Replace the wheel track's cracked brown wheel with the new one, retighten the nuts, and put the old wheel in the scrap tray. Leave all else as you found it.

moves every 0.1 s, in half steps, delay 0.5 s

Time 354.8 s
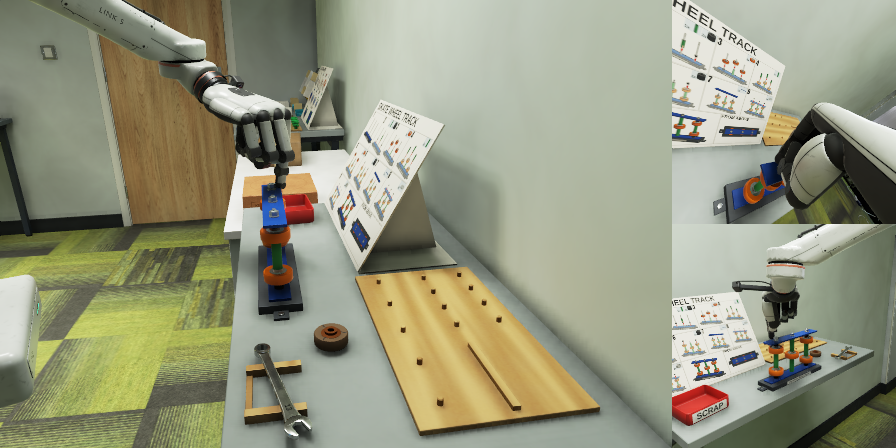C521 R472557463522596486582474449000t530562614i524569677m508562606r486557594l469555585e368465410

R540500512
R530498542
R506498536i500502501
R482500509
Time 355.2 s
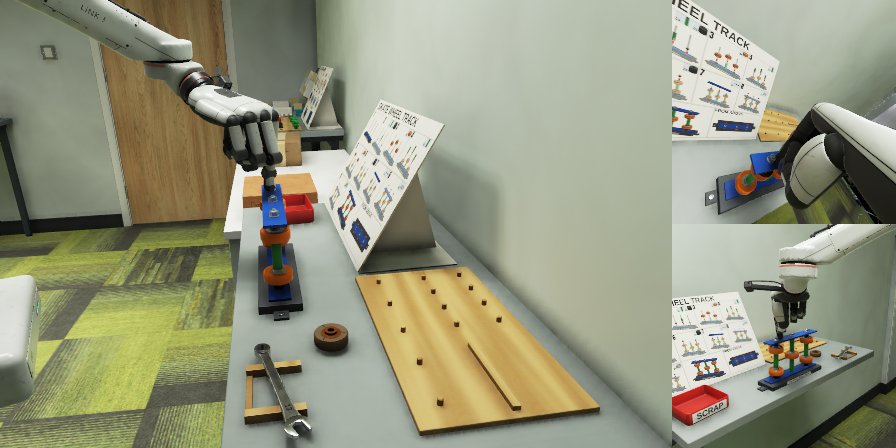C521 R467557458523596486582474449000t530562614i525567676m508562606r486557594l469555585e364464406

R475498487i499503501
R479498476
R473498475
R470498481
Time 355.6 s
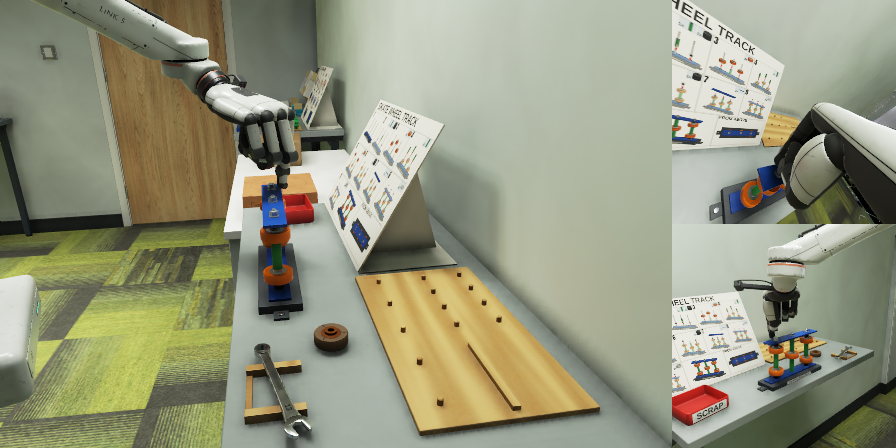C521 R474557463521597486582474449000t530562614i525565676m508562606r486557594l469555585e368465411

R496498478i501495498
R528498481i501495498
R541500511i500499500
R530500542i500501501
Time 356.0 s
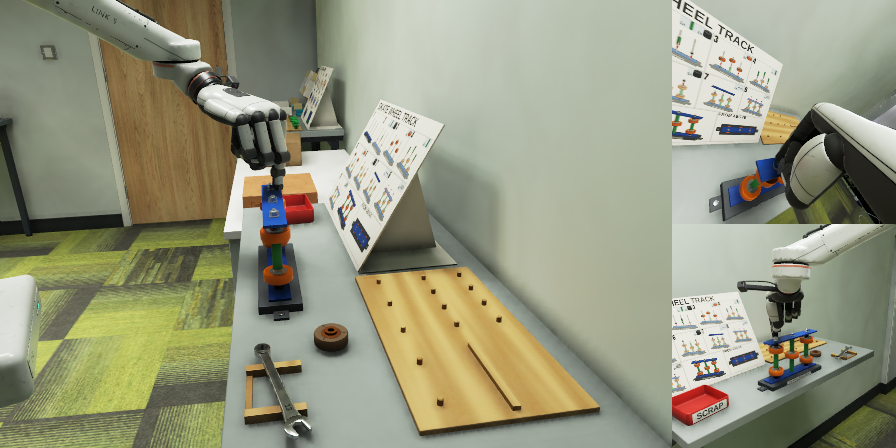C521 R470557460522596486582474449000t530562614i524572678m508562606r486557594l469555585e366464408

R504500535
R482498509
R475496487
R477498477
